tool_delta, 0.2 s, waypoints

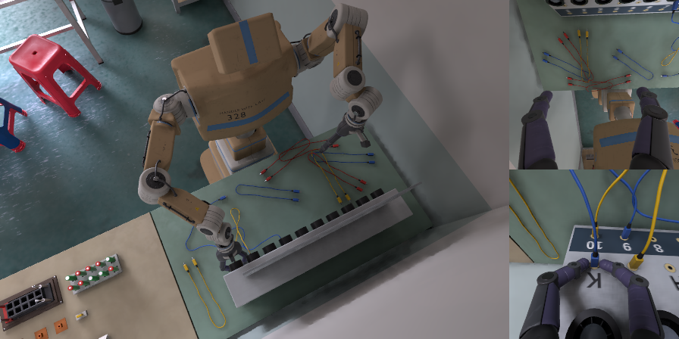R -57 1218 58, 22 88 -43, 89 0 46, 15, tips 0 -16 145, 0 16 144. L 300 947 452, 0 100 0, -89 0 -45, 126, tips 0 75 146, 0 -74 147. Base. Camera 2144, 1 94 35, 100 -1 0

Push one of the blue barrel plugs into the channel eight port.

R511500472500500500508t500496501i500504502 L500500500500500500500 B500500500
